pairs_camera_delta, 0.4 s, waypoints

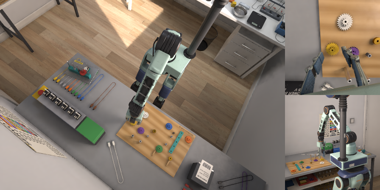R -61 172 1137, -11 39 91, 94 34 -3, 62. Base. Camera 1173, 11 -40 -91

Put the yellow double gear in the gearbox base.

position x=-3 y=+10 z=+26 rotation rx=-0.1 ry=+0.0 rz=-0.1 | base forward=+0 left=+0 turn_left=+0.0
